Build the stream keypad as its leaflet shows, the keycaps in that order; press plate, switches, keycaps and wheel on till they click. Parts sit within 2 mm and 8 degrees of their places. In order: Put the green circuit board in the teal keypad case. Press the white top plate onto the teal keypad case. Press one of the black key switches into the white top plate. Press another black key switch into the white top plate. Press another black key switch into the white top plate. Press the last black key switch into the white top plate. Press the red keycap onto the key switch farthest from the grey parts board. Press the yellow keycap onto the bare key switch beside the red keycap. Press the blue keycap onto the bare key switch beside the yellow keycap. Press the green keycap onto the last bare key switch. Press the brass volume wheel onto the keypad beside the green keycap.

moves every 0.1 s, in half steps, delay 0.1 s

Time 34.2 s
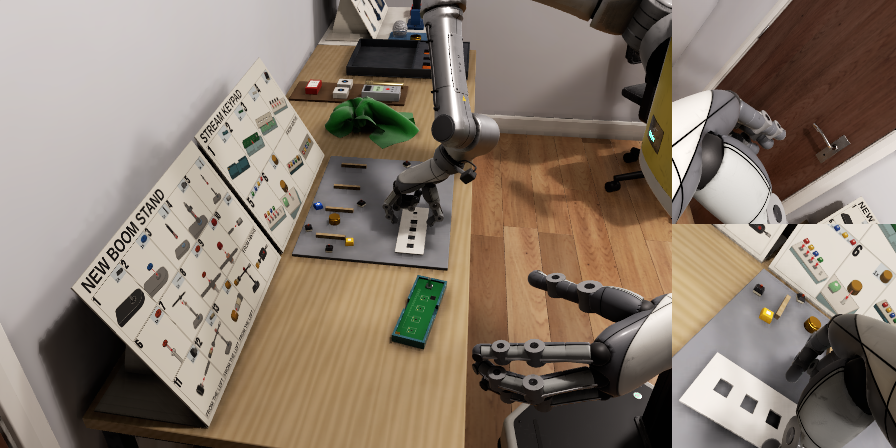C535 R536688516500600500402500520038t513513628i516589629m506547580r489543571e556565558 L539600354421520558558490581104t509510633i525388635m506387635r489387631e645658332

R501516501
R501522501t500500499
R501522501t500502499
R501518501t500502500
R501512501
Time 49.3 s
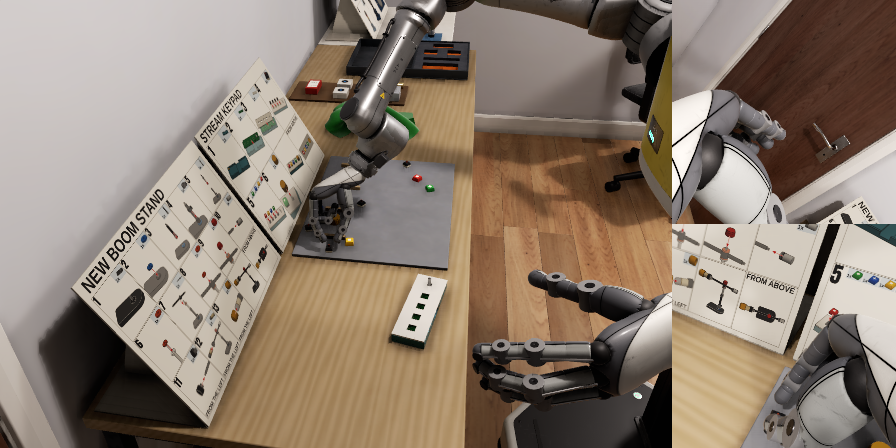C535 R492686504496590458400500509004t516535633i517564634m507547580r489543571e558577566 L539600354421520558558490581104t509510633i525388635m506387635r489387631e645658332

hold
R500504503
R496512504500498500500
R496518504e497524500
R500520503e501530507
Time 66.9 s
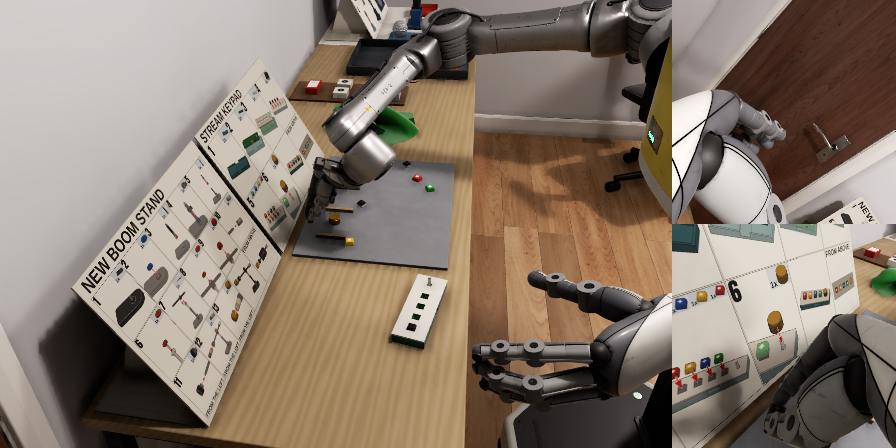C535 R483682521457590491479500598001t516536634i518561636m507547574r489544566e558605564 L539600354421520558558490581104t509510633i525388635m506387635r489387631e645658332

R544466444495476518500
R552472433493472518500
R561482422493470518500
R563490418491468517500e503516500
R564496414493466513500
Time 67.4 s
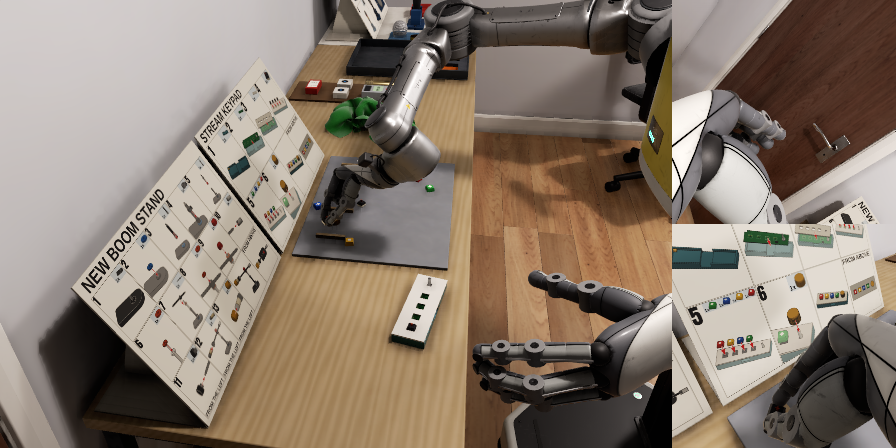C535 R496675502446580474456499590001t516536634i518561636m507547574r489544566e560604567 L539600354421520558558490581104t509510633i525388635m506387635r489387631e645658332

R564500414493466507500
R564500414497468503500
R563500412501468499500
R561498411506466494500
R560500412507466490500
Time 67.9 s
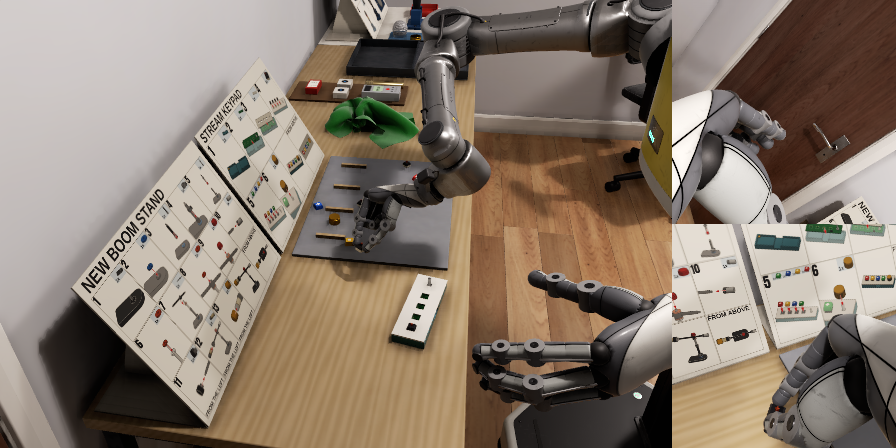C535 R510675480452577458433499575001t516536634i518561636m507547574r489544566e557606562 L539600354421520558558490581104t509510633i525388635m506387635r489387631e645658332

R559504414512468489500
R557514418516468488500
R551522423519470488500
R544530436517474489500
R534532451514478492500
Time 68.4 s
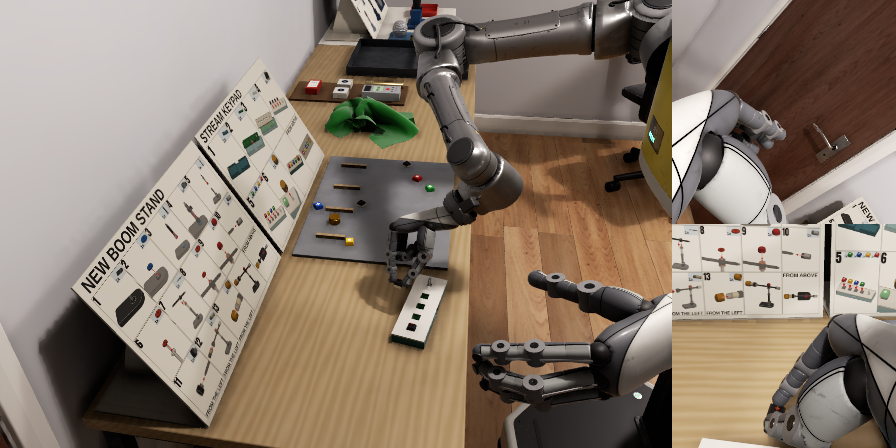C535 R527679456475587458414499550001t516536634i518561636m507547574r489544566e550606542 L539600354421520558558490581104t509510633i525388635m506387635r489387631e644658332

R522530471510484493500
R512524486
R504516496501498499500
R503508500
hold
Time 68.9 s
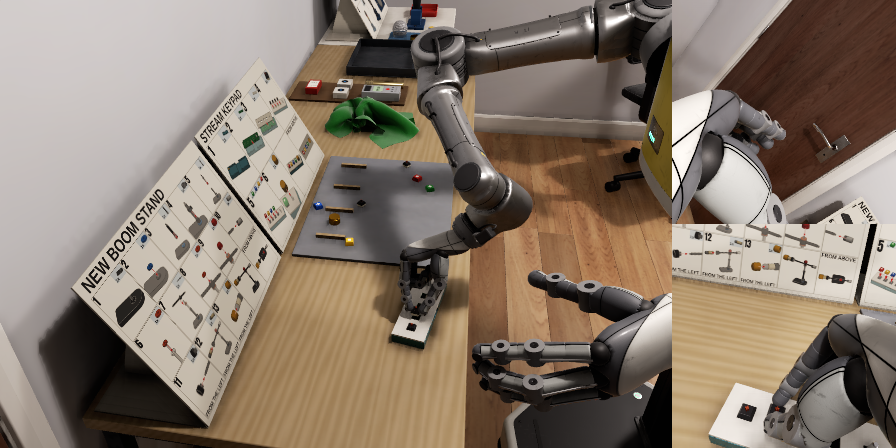C535 R530686450482591462409500542001t516537634i518561636m507547574r489544566e550608537 L539600354421520558558490581104t509510633i525388635m506387635r489387631e644658332

hold
hold
R503500503
R503502503500502500500
R503504503
R503504503
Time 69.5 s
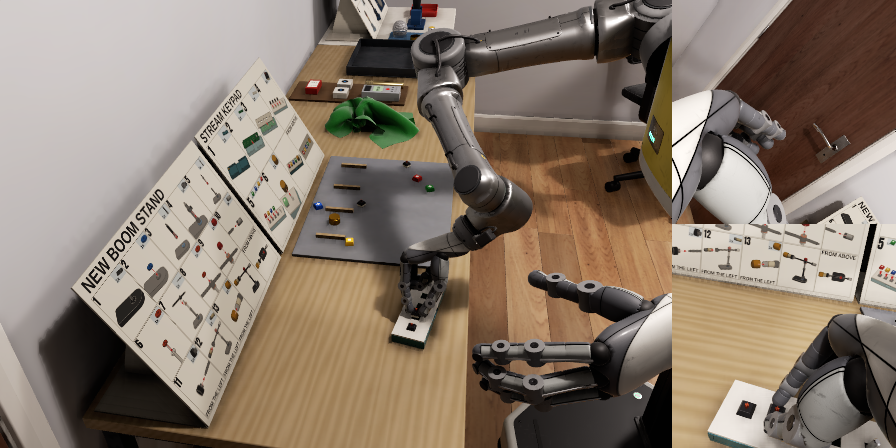C535 R531687450482591462410500543001t516537634i518561636m507547574r489544566e550609537 L539600354421520558558490581104t509510633i525388635m506387635r489387631e644658332

R503504503
R501504501
R501506501
hold
hold
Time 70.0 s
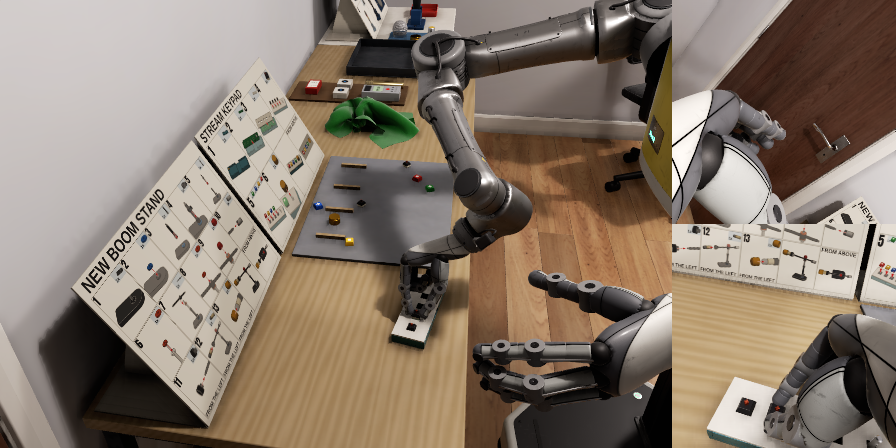C535 R531688450482591462410500543001t516536634i518561636m507547574r489544566e550610537 L539600354421520558558490581104t509510633i525388635m506387635r489387631e644658332

hold
Rt501503499i500498499
R501500501t500501500i500500501
R501498501t500499500i500501500
R501494501
R501492501t500499500i500501499
R501490501t500499500i500502500
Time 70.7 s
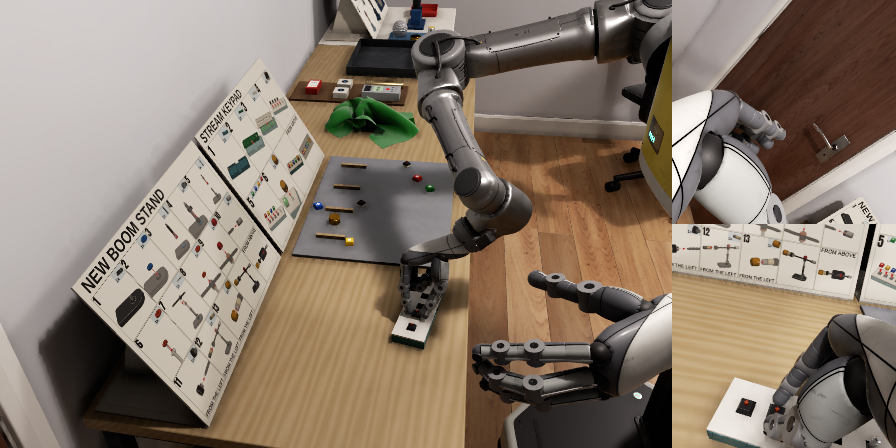C535 R531687450482591462410500543003t516535635i518562636m507547574r489544566e550610537 L539600354421520558558490581104t509510633i525388635m506387635r489387631e644658332

R501492501t499497500i499505500m500500501r500500501
Rt500498500i499505500m500500502r500499503
Rm500500502r500499504
Rt500501500m500500502
R503498503t501503500i500497500m499500505r500500503
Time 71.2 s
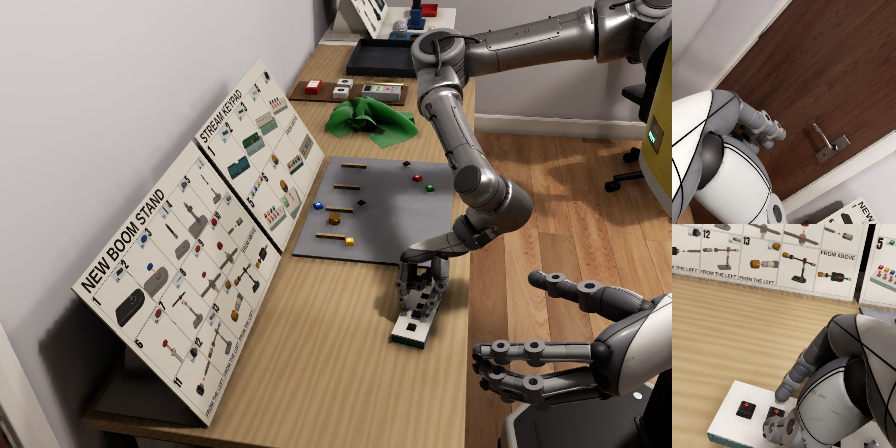C535 R530686450482591462410500543008t516533635i517567636m507547576r489543569e550609537 L539600354421520558558490581104t509510633i525388635m506387635r489387631e644658332

Rt501506500i500494500
R501496501t501506500r500500501
Rt501505500i501494500
Rt501505500i501494500
Rt501503500i501494500
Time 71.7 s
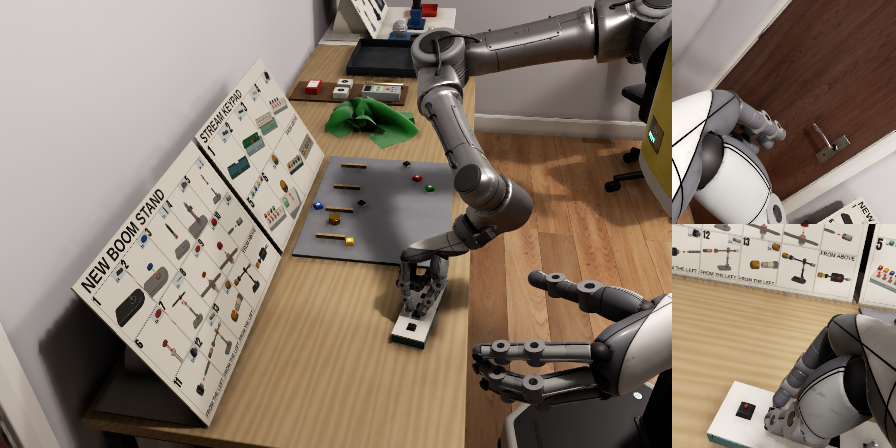C535 R531686450482591462410500543000t517540635i518560636m506547580r489543571e550609537 L539600354421520558558490581104t509510633i525388635m506387635r489387631e644658332

Rt501506498i501494498m500500499
R501502501t501508497i501493497m500500498r500500498
R501504501t501510497i501492497m501500497r500500497
R503508503t501512497m501500497r500500497
R503512503t501512497m500500497r500501498
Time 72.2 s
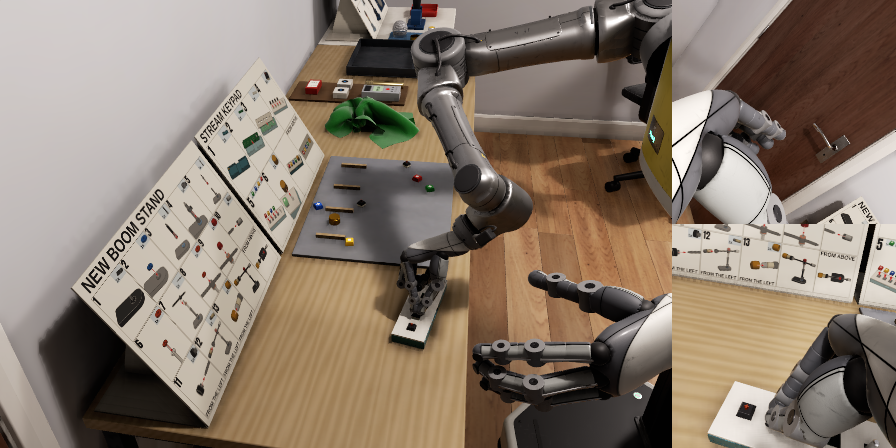C535 R530686450482591462410500543000t517542635i519551634m507547577r489543569e550609537 L539600354421520558558490581104t509510633i525388635m506387635r489387631e644658332

R503516503t501511498i500496499
R503520503t501511497
R503522503t501509497
R501524504t501509497i501494498
R503520506t501508497i501494498
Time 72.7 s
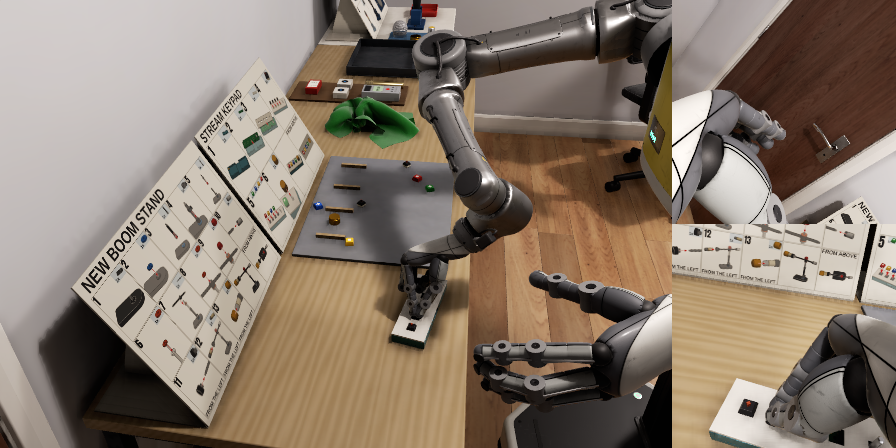C535 R530687450482590461410500543000t517544634i518553635m506547576r489544568e550610537 L540600354421520558558490581104t509510633i525388635m506387635r489387631e644658332

Rt501508498
R503512506
R503504506
R503496506
R503488506
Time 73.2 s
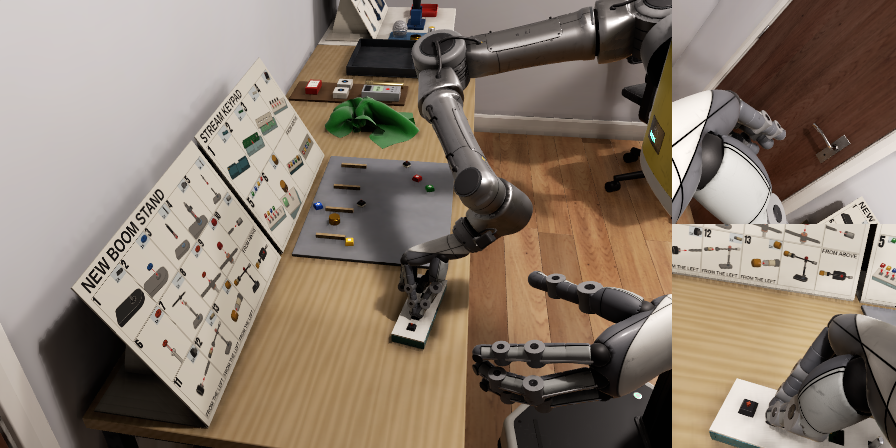C535 R531687450482591462410500543000t517543635i519553635m506547576r489544568e550609537 L539600354421520558558490581104t509510633i525388635m506387635r489387631e644658332

R501480504
R503474503t501511497i501493497
R503480500t501503500i500502501m500500502r500499501
R503488500t501508498i501497499m500500503r500499502
Rt501511496i501492497m500500502r500500501
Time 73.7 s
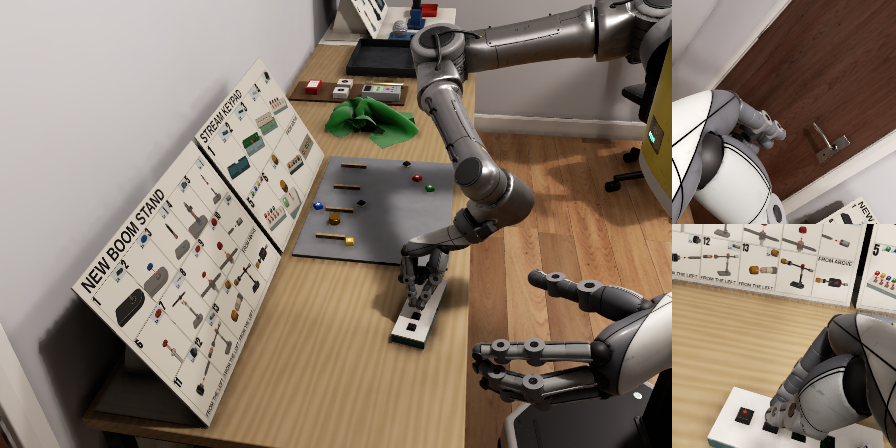C535 R531683450482591462410500543000t517543635i518556636m506547577r489544568e549606538 L539600354421520558558490581104t509510633i525388635m506387635r489387631e644658332

Rt501510497i501492497m501500500
R501498501t501511496i501490496m500500499r500500499
Rt501514495i502487495m500500498r500500498
Rt502516495i503485495m500500497
Rt502518494i503483494r500501498
Rt501515495i502486495m500500498r500501498
Rt500504499i499497499m500500499r500500499
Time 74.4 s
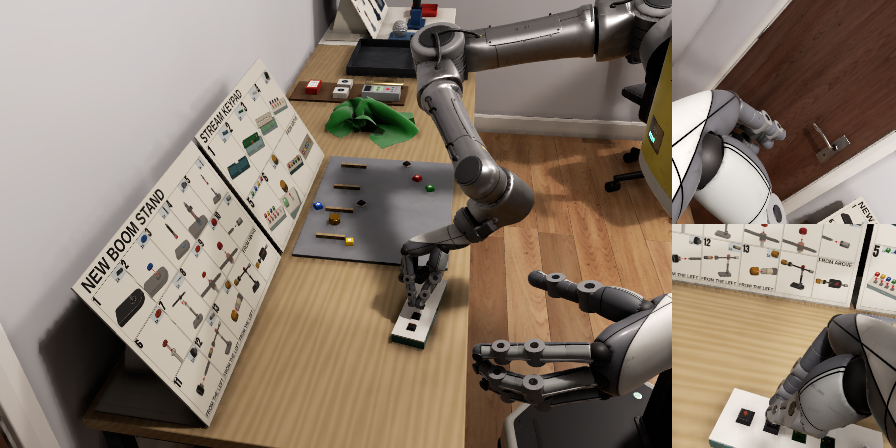C535 R531682450482591462410500543000t518545635i519555636m507547575r489544567e549606537 L539600354421520558558490581104t509510633i525388635m506387635r489387631e644658332

Rt501502499i499500500m500500502r500499502
Rm500500504r500499504
Rt501511496i501491497
Rt502516495i503486495m500500501r500501500
Rt502518493i503483493m500500498r500501498
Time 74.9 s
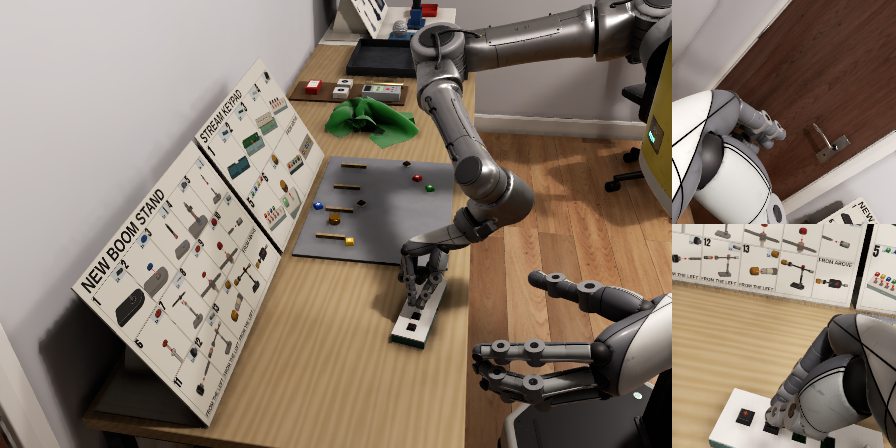C535 R531682450482591462410500543000t518545635i519556636m507547578r489544569e549606537 L539600354421520558558490581104t509510633i525388635m506387635r489387631e644658332

Rt502517494m500500497r500500497
Rt502516494i502484494m500500497r500500498
Rt502521491i504479491m500500497r500500498
Rt502520492i504481492r500501498
Rt502516494i503484494
Rt502521492i504480492
Rt502521491i504479491m500500499
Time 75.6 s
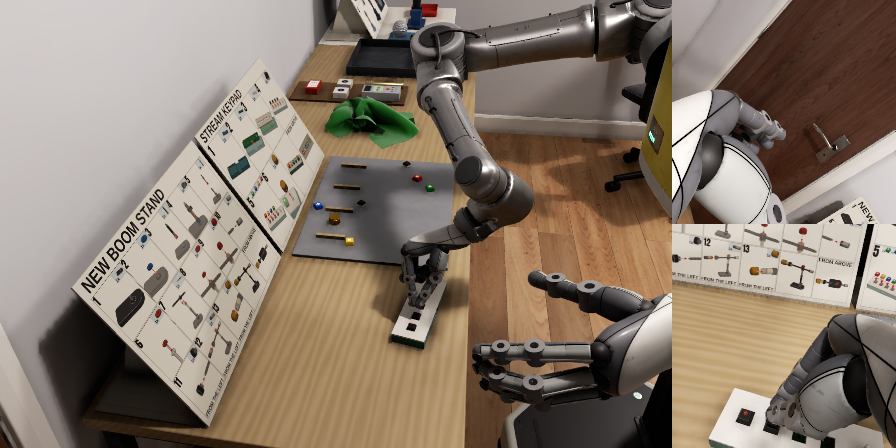C535 R531682450482591462410500543000t518545635i518555636m507547573r489545565e549606537 L539600354421520558558490581104t509510633i525388635m506387635r489387631e644658332

Rt501509497i501492497
Rt501508498i501494498m500500502r500499502
Rt503525489i505477489m500500502
Rt503528488i505473488m500501500r500500499
Rt503525489i505476489m500500498
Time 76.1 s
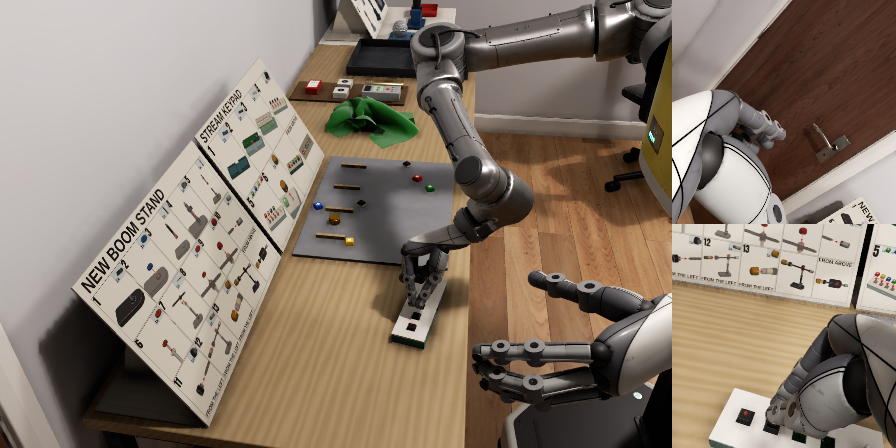C535 R531682450482591462410500543000t518546635i518556636m507547574r489544566e549606537 L539600354421520558558490581104t509510633i525388635m506387635r489387631e644658332

Rt502523490
Rt502516494i503485494m500500499
Rt502520492i504480492
Rt503522491i504478491
Rt502520492i503479491
Rt500501500i500499500m500500501r500500501
